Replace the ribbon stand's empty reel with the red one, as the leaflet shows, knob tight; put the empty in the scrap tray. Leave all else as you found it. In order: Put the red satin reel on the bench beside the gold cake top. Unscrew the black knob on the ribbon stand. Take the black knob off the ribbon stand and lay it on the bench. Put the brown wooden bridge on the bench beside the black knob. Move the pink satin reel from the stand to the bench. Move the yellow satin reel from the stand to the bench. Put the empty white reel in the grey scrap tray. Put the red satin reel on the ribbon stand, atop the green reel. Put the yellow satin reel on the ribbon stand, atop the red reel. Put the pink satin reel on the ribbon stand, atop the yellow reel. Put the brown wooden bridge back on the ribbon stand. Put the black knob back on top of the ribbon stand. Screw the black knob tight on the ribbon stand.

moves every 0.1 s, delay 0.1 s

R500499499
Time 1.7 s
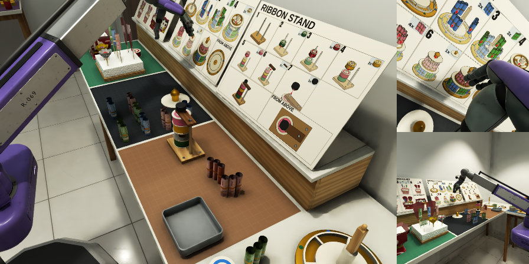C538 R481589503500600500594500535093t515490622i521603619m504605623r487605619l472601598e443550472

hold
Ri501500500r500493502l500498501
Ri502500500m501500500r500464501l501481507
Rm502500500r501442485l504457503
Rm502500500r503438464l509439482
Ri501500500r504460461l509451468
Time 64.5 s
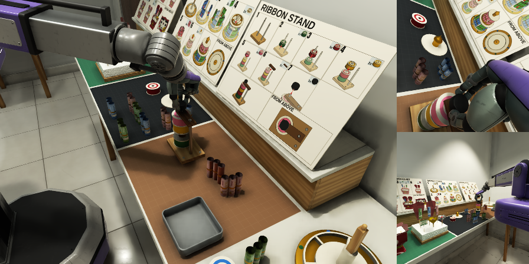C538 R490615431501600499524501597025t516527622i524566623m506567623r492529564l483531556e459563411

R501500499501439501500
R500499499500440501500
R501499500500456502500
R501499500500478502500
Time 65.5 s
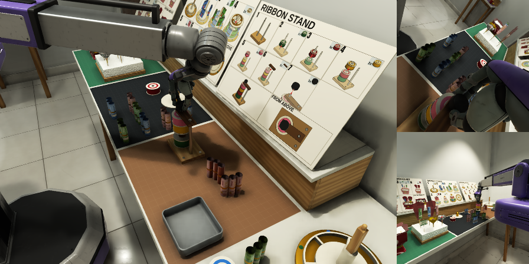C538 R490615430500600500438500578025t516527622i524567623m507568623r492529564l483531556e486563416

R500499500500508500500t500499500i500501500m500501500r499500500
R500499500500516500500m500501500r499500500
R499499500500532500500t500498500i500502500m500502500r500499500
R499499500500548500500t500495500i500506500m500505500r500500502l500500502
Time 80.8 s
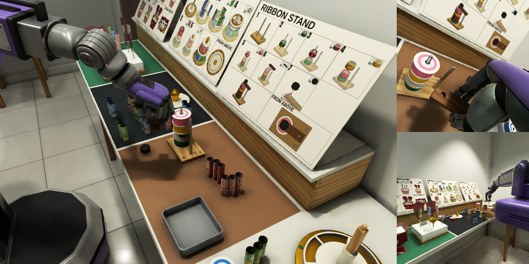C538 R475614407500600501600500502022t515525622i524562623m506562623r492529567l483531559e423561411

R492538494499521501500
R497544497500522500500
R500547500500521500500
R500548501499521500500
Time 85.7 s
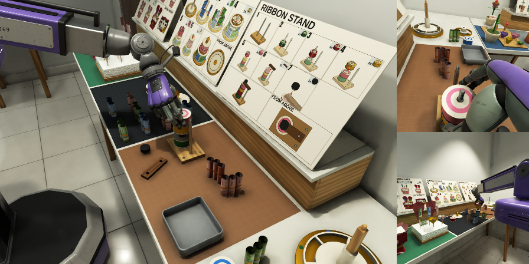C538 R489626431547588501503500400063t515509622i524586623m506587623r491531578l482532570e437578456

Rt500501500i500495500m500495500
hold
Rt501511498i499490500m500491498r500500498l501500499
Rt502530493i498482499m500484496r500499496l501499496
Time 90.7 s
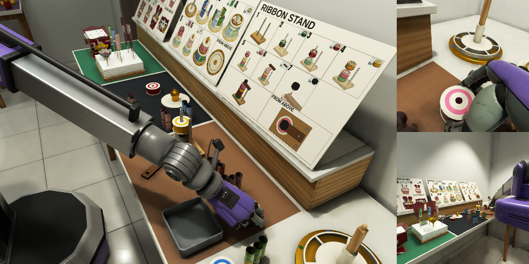C538 R532651362532588534573500432053t515511623i524579623m506579623r492529570l483531563e473601373

Rt500501500i499500500m500500499r500499497l500500498
Rt500500499i500501500m500501500r500499497
R500499501500501500500t500499500i500501500m500501500l501500498
Ri500501500m500502500
R499498500t500498500i500502500
R499491500500501500500t500495500i500505500m500505500
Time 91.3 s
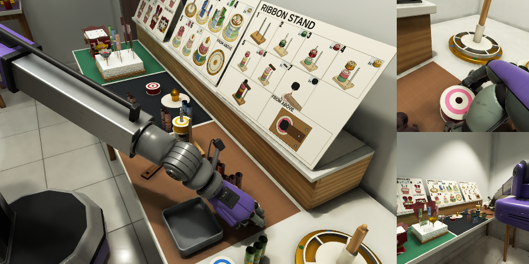C538 R533651363532588534572500431056t515510623i524580623m506580623r492529569l483531561e473601373

R499480500500502500500t500493500i500509500m500509500r500501503l500500502
R499465500500504500500i500509499m500509500r499502505l499501505
R499451501500506500500t500498499r499502505l500501505
R497442504500508500500m500503500r499502504
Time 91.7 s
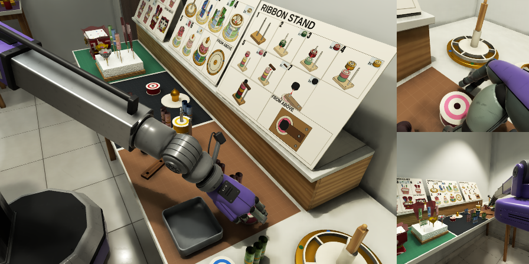C538 R533644362533588533570500429070t515504623i524589623m506588623r492530571l482531563e472595374

R494439510500510500500r500501503l500501502
R488443518500511500500l500501502
R482450528500513500500r500500502l500501502
R476462538499514500500r500500502l500500504
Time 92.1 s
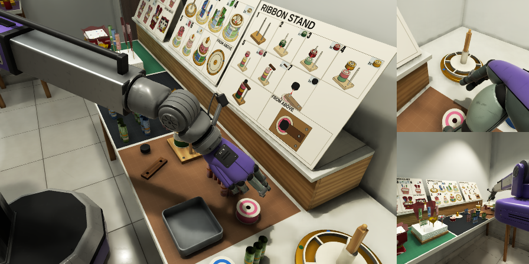C538 R530621366537588529561501420073t515504622i524591623m506591623r491531576l482532567e470575382

R471474547499515500500
R469485552500515500500l500500503
R467493554500514500500
R466498554500513500500
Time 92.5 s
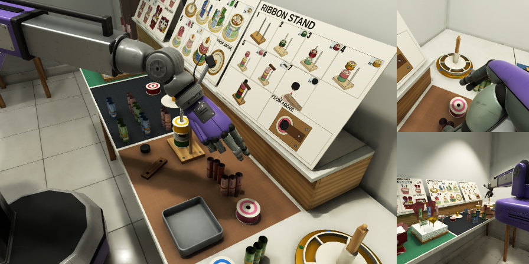C538 R520610382543588520543500410073t515504622i524591623m506591623r491532578l482532570e460565404

R466500554500512500500
R466500554501512501500
R466501554501512501500
R466501553500513501500
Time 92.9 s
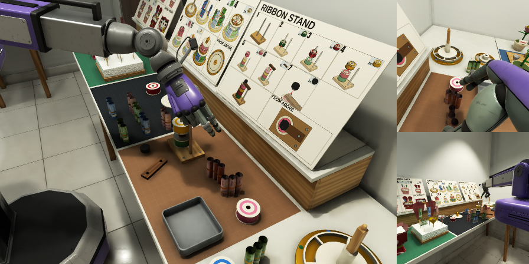C538 R507609403546588512527500404073t515504622i524591623m506591623r491532578l482532570e449564427

R466501553500513501500
R469507549500511501500
R473518543501510501500
R481531531501507501500
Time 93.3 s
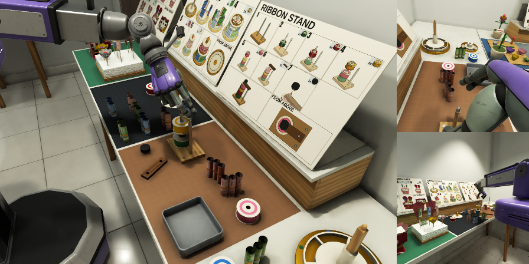C538 R494609423548588504510499400073t515504622i524591623m506591623r491532578l482532570e440564448

R491540516
R497542504
R499537499
R499529499
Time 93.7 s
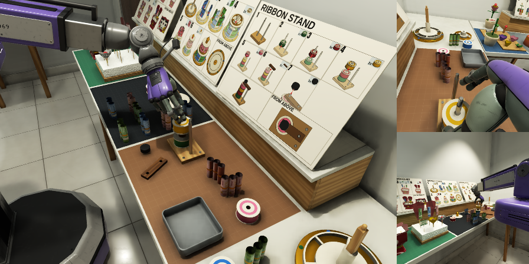C538 R490623431547588501503500400073t515504622i524591623m506591623r491532578l482532570e437576456

R499521500
R499513500
hold
hold
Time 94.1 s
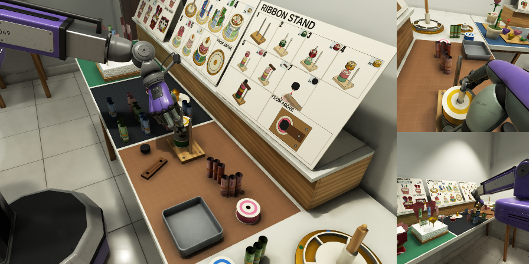C538 R489633431547588502503500400073t515504622i524591623m506591623r491532578l482532570e438583456

hold
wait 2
R500500499
hold
hold
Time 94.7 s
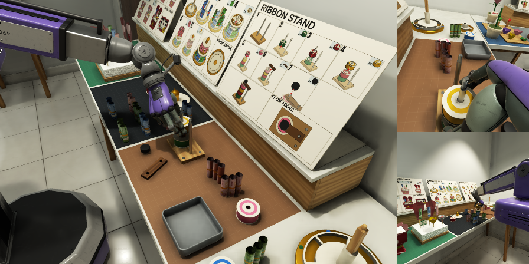C538 R489633431547588502503500400073t515504622i524591623m506591623r491532578l482532570e438584456

hold
Rt500502500i500497500m500497500
Rt500506501i500493501m500493500
Rt500509500i500494500m500490500
Rt500510500i500494500m500495500
Ri500497500m500495500
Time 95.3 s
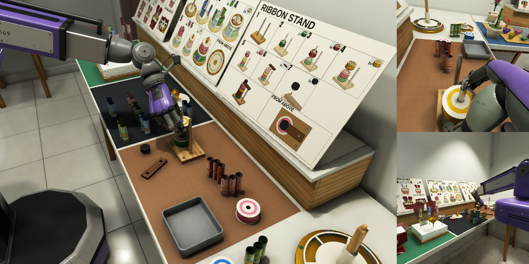C538 R489633431547588502503500400059t515510622i524585623m506583623r491532578l482532570e438584456

Rt500499500i500496500
Rt500503500i499496500m500494499r500499499l501500500
Rt501523496i499485499m500485497r500499496l501500497
Rt503540487i498478497m499478493l501499496
Rt503537489i498481498m499480495r500499496l502499496
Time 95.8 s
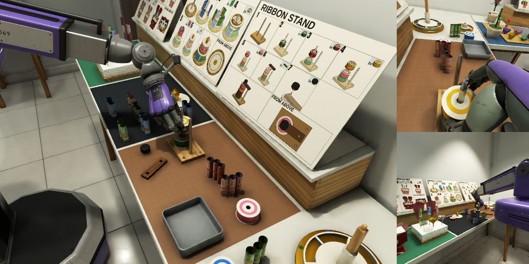C538 R489633431547588502503500400052t515513622i524580623m506580623r491531578l482532570e438584456

Rt503532491m500481495r500499496l502499496
Rt502523494i499486498m500485497r500499496l502500496
Rt501517496i500489499m501489498r500499496l501499496
Rt500512498i500493500m500492499r500499496l501499496
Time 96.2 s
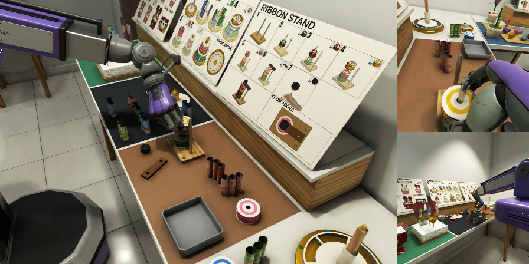C538 R489633431547588502503500400050t516514622i523579623m506579623r492530573l484531564e438584456

Rt499509499i499494500m500493499r500499496l500499496
R499498499t499505499i499496500m500495499r500499496l500500498
R499490500t499504499m500496499r500500496l500501500
R499480500t500503499i500497499r500501498l500501502
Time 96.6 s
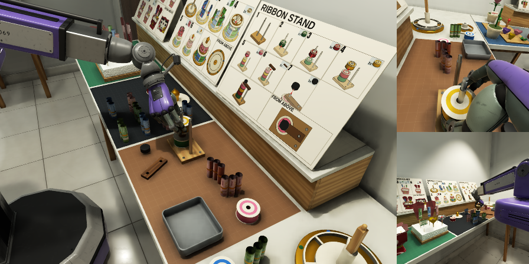C538 R489633431547588502503500400052t515513622i524579623m506580623r492529569l484530559e438584456

R500469500i500497500r500501500l500501504
R499462499t500506499i500496500m500495499
R499457499t500504499
R499458497
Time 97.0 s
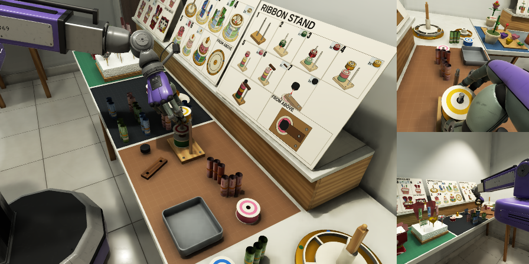C538 R489622431547588502503500400052t515513622i524580623m506580623r492530569l483531561e437575456

R501466487500496499500t500505499
R504476474500490499500
R506487461500485500500i499496500
R507494454500483500500l501500501
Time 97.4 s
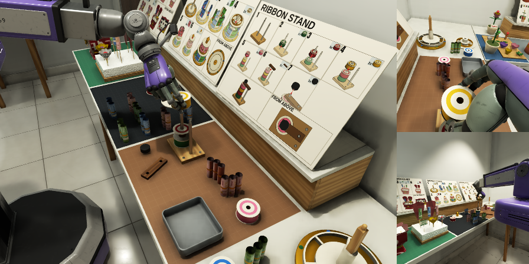C538 R490609426547588505509500400052t515513622i524580623m506580623r492530569l483531562e436563450

R507500451499482499500
R506502451499481499500t500508499i499495500m500494500r500500498l501500500
R506507455500480500500t500509498i500494499m500493499r500500496l501500498
R506513460500482500500t500510498
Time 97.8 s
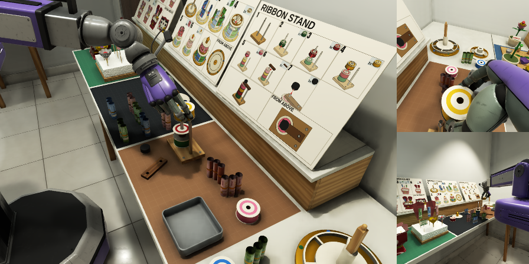C538 R493608408544588516534500406052t515513622i524580623m506580623r492530569l483531562e434563429

R506524465500486499500t500509499i500495500r499499496l500500497
R504534471500491499500t500506499i499496500m500495499r499500496l500500499
R502544481t499504499i499497500m500496499r499500498l500500501
R501551490t499503499r500501501l501500503
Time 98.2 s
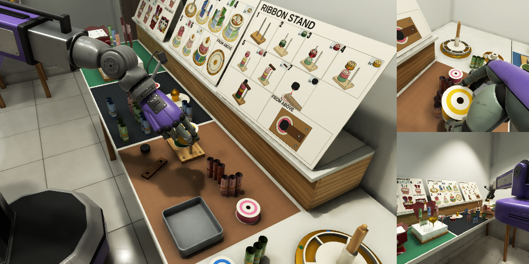C538 R495616394540588525552500415052t515513622i524579623m506579623r492529566l483531558e434570412

R500555496t499502499i500498500m500497499r500500503l501501505
R500554499r500500504l501501506
R500546500t500502500r500500504l500501505
R499537501t500506499i499496500m500495500
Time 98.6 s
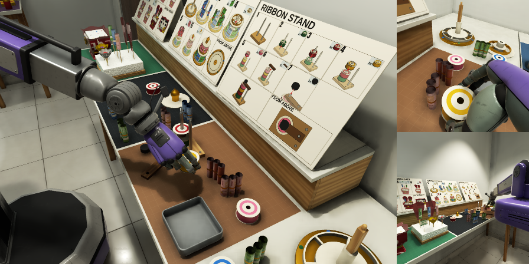C538 R496638392540588525553500415053t515512622i524580623m506580623r492529569l483531562e436588409

R499526500t501510499i499494500m500493500r500500498l501500500
R499518500r500499496l501500496
R499509500t501507499i500495500m500495499
Rt500505499i500497500m500496499r500500496
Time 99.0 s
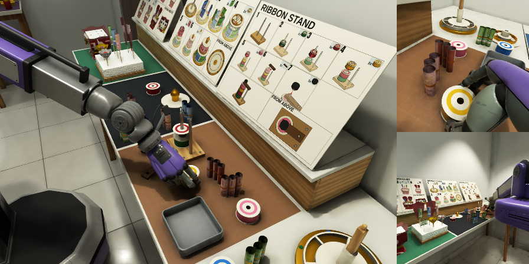C538 R496650392540588525553500415052t515512622i524579623m506579624r492529570l483531563e436598409

Rt499504499m500497499l501500501
Rt499503499i499498500r499501500l501500503
Rr499501502l500500504
Rt500501500i500499500m500498500r500500501l500500501
Rt501500500i500499500m500499500r500499498l500500498
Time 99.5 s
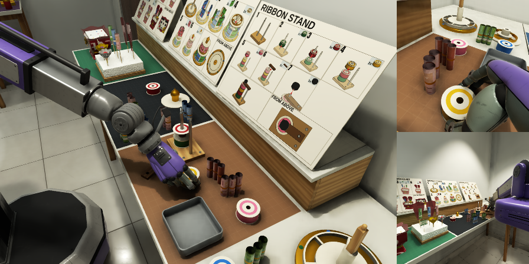C538 R495650392540588525553500415053t515512622i524580623m506580623r492530570l483531562e436599409

Rt500499500i501500500m500501500
R500499500i500501500r500500498
R500499500500501500500t500499500m500501500
Rt500499500i500502500m500502500
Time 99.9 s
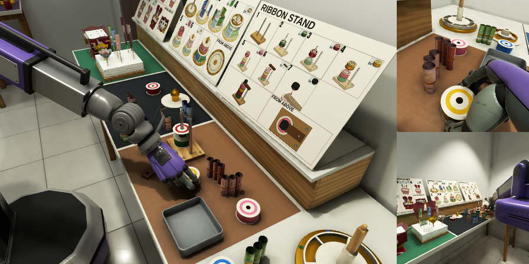C538 R495650392540588525553500415055t516511622i524581623m506581623r492529568l482531560e436599409

R500493500500501500500t500495500i500505500m500505500l500500501
R500481500500502500500t500493500i500508500m500510500r500500503l500500504
R499466500500504500500i500508500
R499453500500507500500r500500503
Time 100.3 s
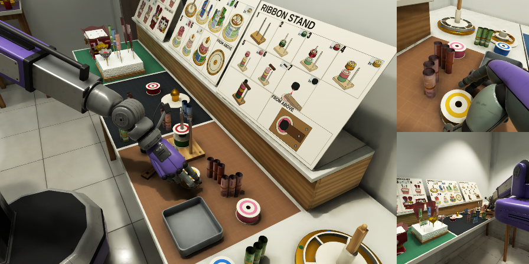C538 R496646392540588524551500414067t516505622i524587623m506588623r492529570l482531562e437596409

R499445502500509500500r499501503l500500505
R499442504500510499500r499501503l500500505
R498444513500511499500r500501503
R497449524500512500500r500501503l500501502
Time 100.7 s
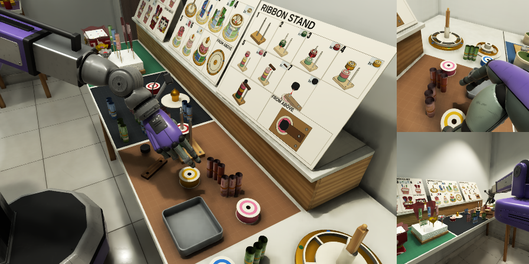C538 R495624393543588519539500408072t515503622i524590623m506591623r491530574l482531567e436579414

R495459537500514500500r500501503l501501502
R493473548500514500500l500501502
R491486556500514500500l500501502
R491495560500513500500l500501502
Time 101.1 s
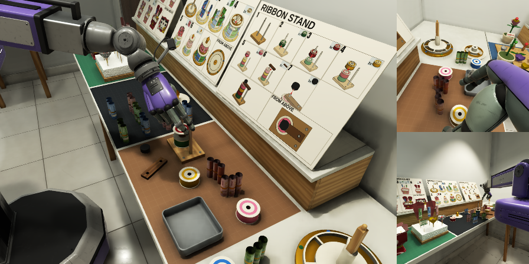C538 R493610408546588510521500402073t516503622i524590623m506591623r492531578l482532569e436565429

R491505557500512500500
R492518549500511501500
R495533535500508501500
R497548518
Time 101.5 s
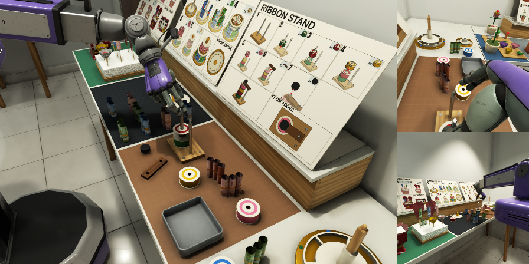C538 R490613428547588502505499400073t516503622i524590623m506591623r491531578l482532570e437566451

R499552505
R499550500
R499540500
R498530500
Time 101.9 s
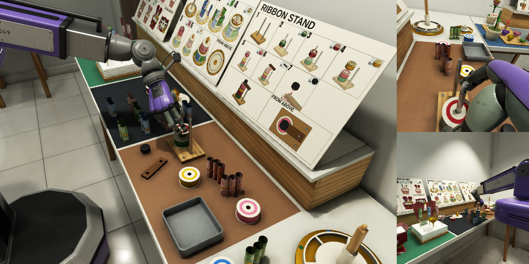C538 R490633431547588501503499400073t516503622i524590623m506591623r491531578l482532570e438582456

R499517500
R499507499
hold
hold
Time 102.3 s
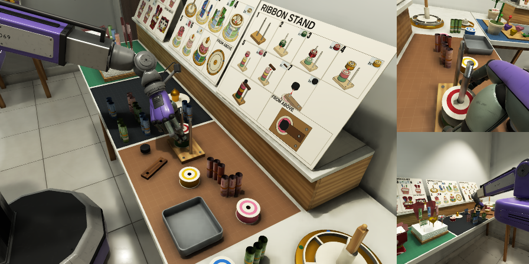C538 R489640431547588501503500400073t516503622i524590623m506591623r491531578l482532570e438589456

hold
Rt499502499i499499500m500499499
Rt499506499i499496500m500496499
Rt500509500i500492501m500492500
Rt500510500i500490500m500490500
Rt500509500i500489500m500489500
Rt500507500m500489500
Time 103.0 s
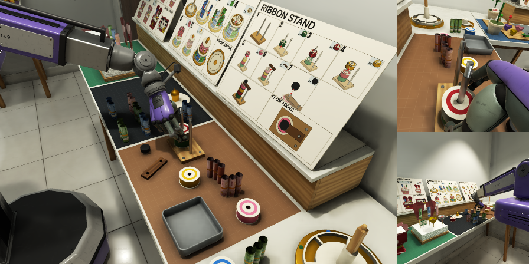C538 R489640431547588501503500400057t515511622i524583623m506584623r491531578l482532570e438589456

Rt500505500i500504500m500495500
Rt500500501i500499500
Rt501510498i499489499m500494498r500499498l501500499
Rt503528491i498478497m500483495r500499496l501499496
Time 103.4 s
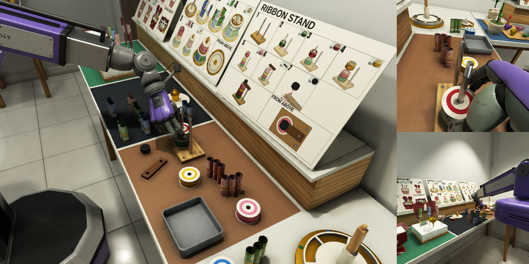C538 R489640431547588501503500400045t515518622i524581623m506575623r491531578l482532570e438589456

Rt505541482i498473494m499477491l502499496
Rt504533486m500484494r500499496l502499496
Rt504525491i497474495m500487496r500499496l502500496
Rt504518495i497477496m500491498r500499496l501499496
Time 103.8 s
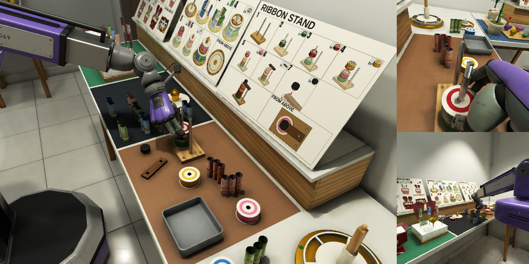C538 R490640431547588501503499400027t514529619i525577623m505564619r492530575l483531566e438590456

Rt504515496i497480497m500493499r500499496l501499496
Rt504510498i497483498m500497500r500499496l500499496
R500495502501500502500t504503501i498487499m500501502r500499496
R500487502501500505500t503500501i498488499m500503502r500499496l500500498
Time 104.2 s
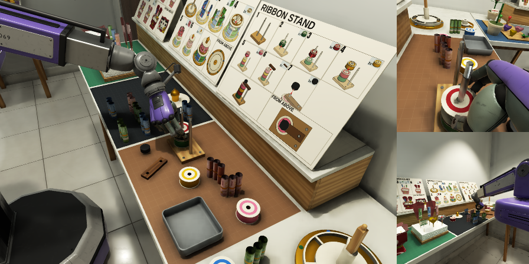C538 R489640430547588501503499400029t514526620i525577623m506563620r492529570l484530561e438590456

R501480502501500509500t503499501i498490499m500503502r500499496l500501499
R501478502500500512500t503499500m500503501r500500497
R502478502500500515500t502499500i499491499m500503501r500501499l500501502
R503478501500500517500t502500500i499492499r500501501l500501505
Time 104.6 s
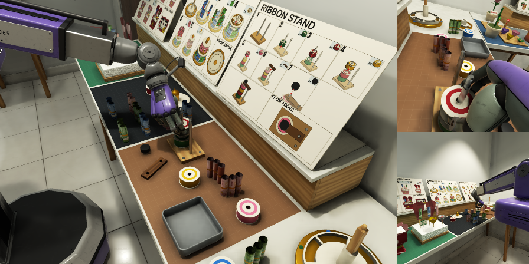C538 R489634430537593501503500400037t515520622i524577623m506567622r492528567l483531558e442583456

R504478501500500519500r500501503l500500506
R505479501500499520500t502507499i499492499m500498499
R504478502500499518500t503513497i499490499m500495498r499500498l501500501
R503477502500500514500t503518496i499487499m500492497l501500498
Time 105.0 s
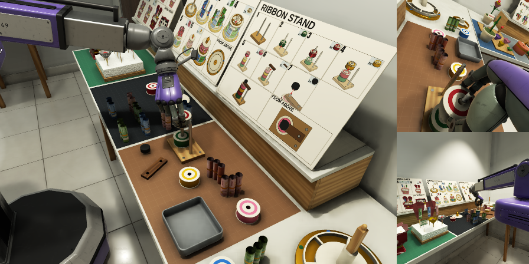C538 R490627431514599500503500400041t514517622i524576623m506570623r492529570l483531563e454574456

R502475502500500509500t504520495i499486498m500490497r500499496l501500497
R502473502t503520496i498484498m500490497r500500496l501500497
R501471502t503517496i498484498r500500496l501500497
R500472502t502511498i498485498m500492497
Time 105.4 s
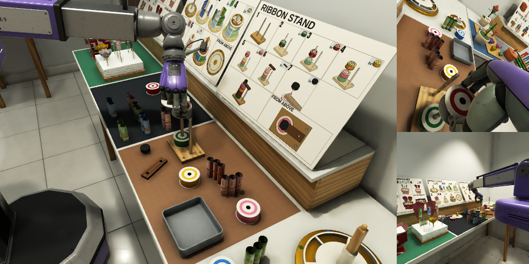C538 R490618430500600500503500400034t516523621i524576623m506568622r492529567l483531560e461565457

R500473496t501508499i499487498m500493498r500500497
R501476484500501500500t501506500i499489499m500496499
R503482469500502500500t501506500i499491499m500497499
R504491455500503500500
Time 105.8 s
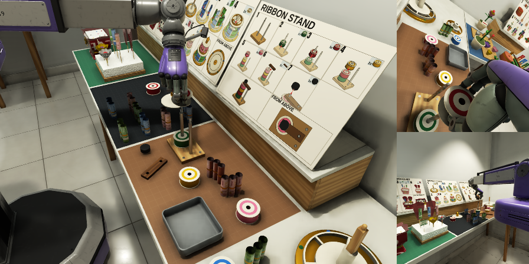C538 R491607429500600500503500400034t516522621i524574623m506567622r492529565l483531557e461556455

R504497447500503500500t500506500
R504501444500503500500t500505500
R505501444500503500500t500504500i499491499
R506500444499503500500
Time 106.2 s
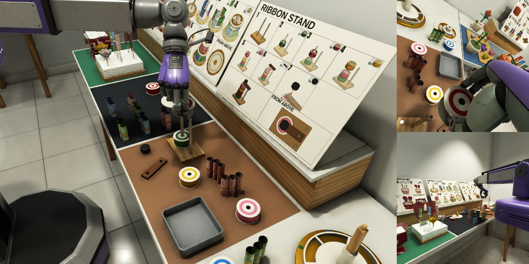C538 R493606409500600500499500400035t516522621i524575623m506567622r492529564l483531557e464555438

R506499444499503499500i499492499m501497499
R505500444499503499500t500503500
R505501444500503500500
R506503444500503500500m500497499
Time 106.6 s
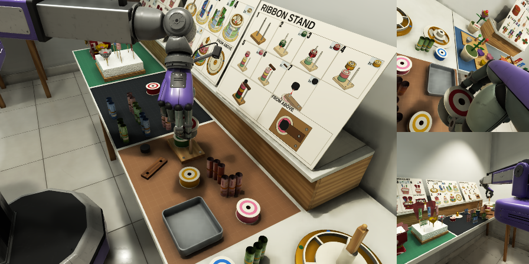C538 R495606387500600500495500400035t516521620i524574623m506567622r492529564l483531557e468555419

R506509446499503500500t500505501i499492499
R505517449499503499500t500506500m500496498
R504528457499503499500
R503539465t500506500i499491499
